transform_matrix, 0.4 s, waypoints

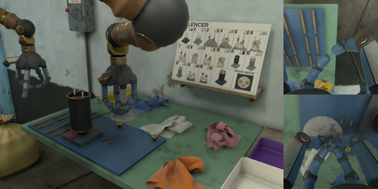R 581 -168 167, 1 0 -100, 56 83 0, 16, tips 0 -18 178, 17 0 178, 1 18 177, -19 0 179. L 512 327 167, 0 0 -100, -71 71 0, 12, tips 0 16 163, 144 0 159, 0 -16 162, -144 0 159. Base. Camera -64 -776 540, 74 58 -33, 61 -79 0
right matrix: -0.830 0.558 0.006 0.581 0.558 0.830 -0.004 -0.168 -0.007 0.000 -1.000 0.167; gripper: 0.016; thumb: 0.000 -0.018 0.178; index: 0.017 0.000 0.178; middle: 0.001 0.018 0.177; ring: -0.019 0.000 0.179
left matrix: -0.708 -0.706 0.005 0.512 -0.706 0.708 -0.002 0.327 -0.002 -0.005 -1.000 0.167; gripper: 0.012; thumb: 0.000 0.016 0.163; index: 0.144 0.000 0.159; middle: 0.000 -0.016 0.162; ring: -0.144 0.000 0.159
base: 0.000 0.000 0.000

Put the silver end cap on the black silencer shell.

right matrix: -0.994 -0.110 -0.001 0.548 -0.110 0.994 0.005 -0.102 0.000 0.005 -1.000 0.220; gripper: 0.001; thumb: 0.000 0.002 0.165; index: -0.011 -0.001 0.159; middle: -0.002 -0.010 0.159; ring: 0.013 -0.001 0.157
left matrix: -0.708 -0.706 0.005 0.512 -0.706 0.708 -0.002 0.327 -0.002 -0.005 -1.000 0.168; index: 0.146 0.000 0.158; middle: 0.000 -0.015 0.162; ring: -0.147 0.000 0.157
